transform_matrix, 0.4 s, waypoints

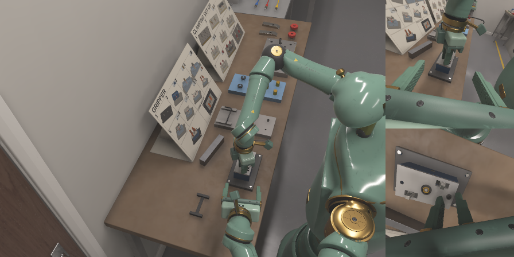R 400 -23 88, 0 1 -100, -52 86 1, 22. L 366 129 194, 17 -92 -34, -98 -18 -1, 90. Base. Camera 244 732 1219, 27 -59 -76, -94 -33 -7
right matrix: -0.856 -0.518 0.000 0.400 -0.518 0.856 0.011 -0.023 -0.006 0.010 -1.000 0.088; gripper: 0.022
left matrix: 0.055 -0.984 0.170 0.366 -0.337 -0.179 -0.924 0.129 0.940 -0.006 -0.342 0.194; gripper: 0.090
base: 0.000 0.000 0.000

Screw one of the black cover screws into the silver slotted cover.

right matrix: -0.836 -0.549 0.000 0.400 -0.549 0.836 0.010 -0.023 -0.006 0.008 -1.000 0.077; gripper: 0.000
left matrix: 0.055 -0.984 0.170 0.366 -0.337 -0.179 -0.924 0.128 0.940 -0.006 -0.342 0.194
